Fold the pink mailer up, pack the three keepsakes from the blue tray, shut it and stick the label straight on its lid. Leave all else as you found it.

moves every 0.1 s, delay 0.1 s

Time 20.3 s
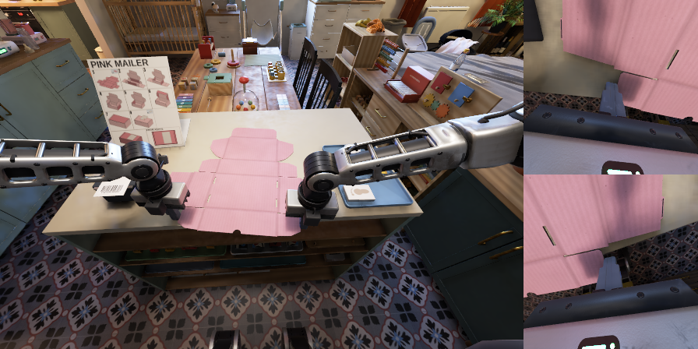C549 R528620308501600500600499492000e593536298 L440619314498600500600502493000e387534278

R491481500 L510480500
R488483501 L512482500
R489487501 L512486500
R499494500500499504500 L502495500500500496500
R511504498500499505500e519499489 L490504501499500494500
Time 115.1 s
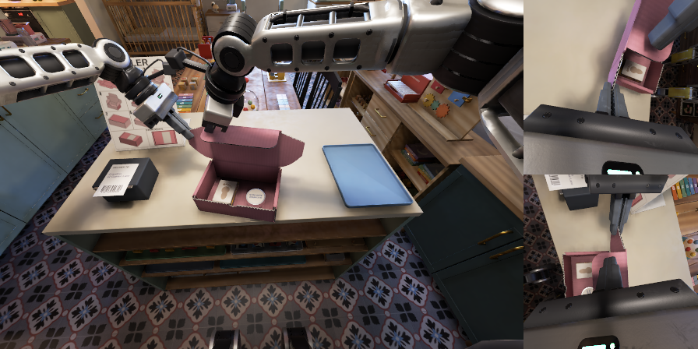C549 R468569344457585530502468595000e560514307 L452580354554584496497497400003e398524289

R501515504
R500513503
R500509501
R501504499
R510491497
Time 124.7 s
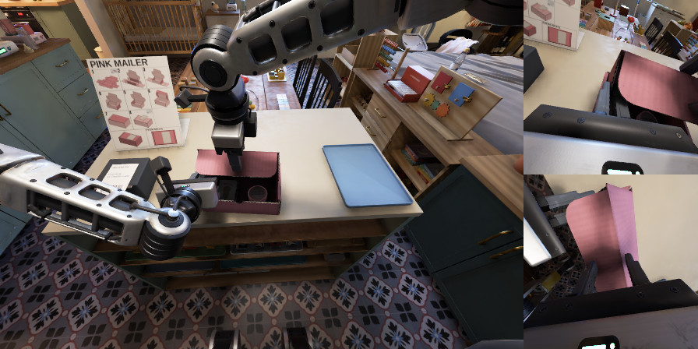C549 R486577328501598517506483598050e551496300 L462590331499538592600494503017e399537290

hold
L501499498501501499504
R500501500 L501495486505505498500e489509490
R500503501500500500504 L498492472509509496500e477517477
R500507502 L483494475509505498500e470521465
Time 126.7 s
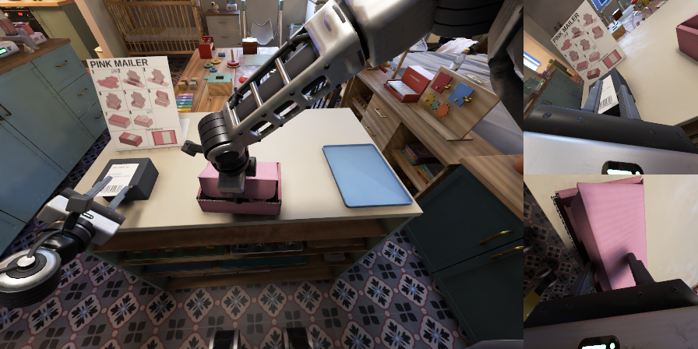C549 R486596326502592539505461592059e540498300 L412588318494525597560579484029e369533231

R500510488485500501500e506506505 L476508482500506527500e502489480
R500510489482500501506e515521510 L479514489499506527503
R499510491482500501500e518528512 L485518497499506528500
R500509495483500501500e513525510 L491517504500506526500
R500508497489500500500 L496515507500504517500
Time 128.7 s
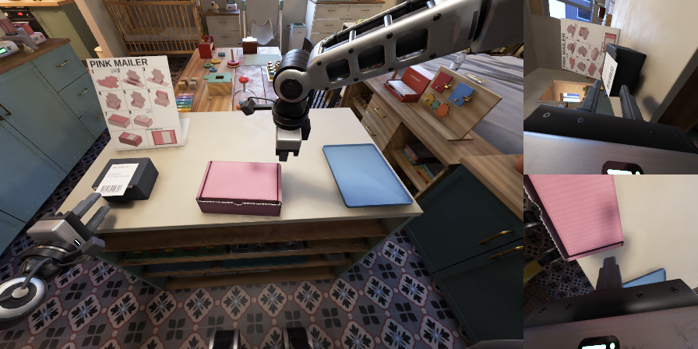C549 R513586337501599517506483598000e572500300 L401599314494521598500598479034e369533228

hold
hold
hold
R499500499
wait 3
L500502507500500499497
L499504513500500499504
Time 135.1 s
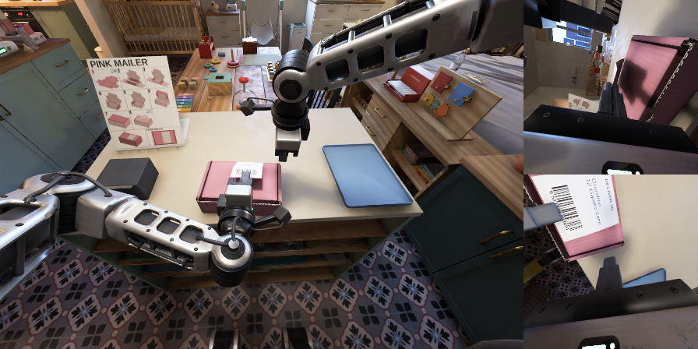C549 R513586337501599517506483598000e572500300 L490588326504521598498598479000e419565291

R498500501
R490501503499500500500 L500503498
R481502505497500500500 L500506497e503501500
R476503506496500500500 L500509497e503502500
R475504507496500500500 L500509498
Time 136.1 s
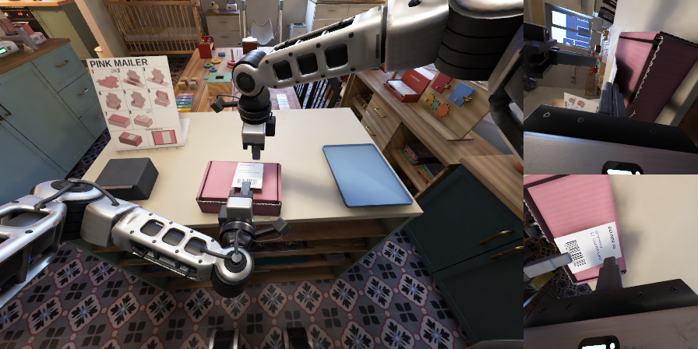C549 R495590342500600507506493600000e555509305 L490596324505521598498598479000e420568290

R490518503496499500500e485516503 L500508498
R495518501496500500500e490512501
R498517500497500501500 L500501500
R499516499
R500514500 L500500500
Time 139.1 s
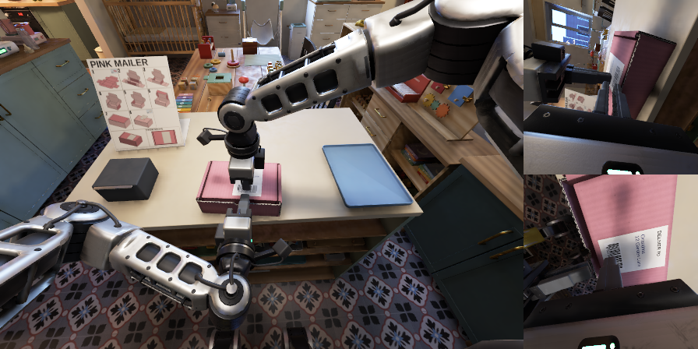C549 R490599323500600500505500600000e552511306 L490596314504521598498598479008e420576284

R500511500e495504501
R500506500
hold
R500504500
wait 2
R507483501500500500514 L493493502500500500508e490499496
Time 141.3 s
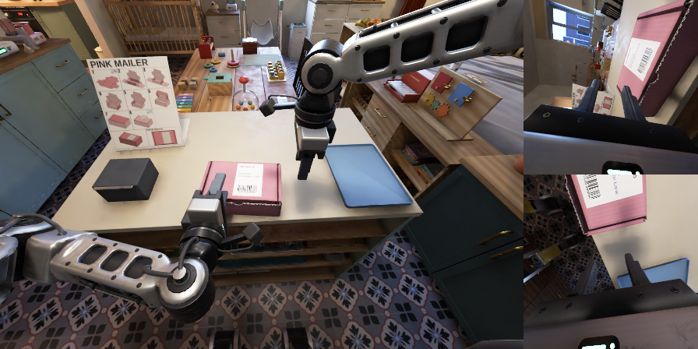C549 R523582325500600500505500600050e583500296 L478584315504521598498598479040e405574276

L500500500
hold
hold
hold
hold
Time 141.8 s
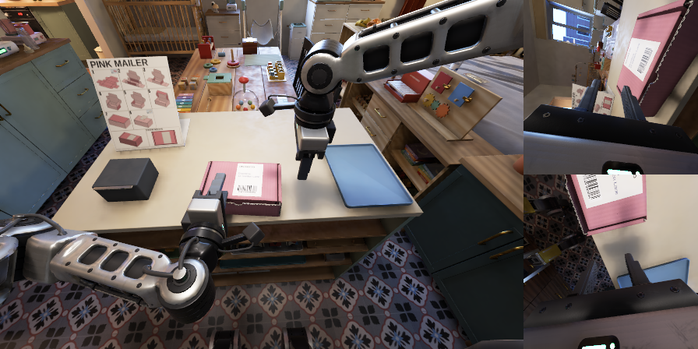C549 R523582325500600500505500600050e583500296 L478584315504521598498598479040e405574276

done
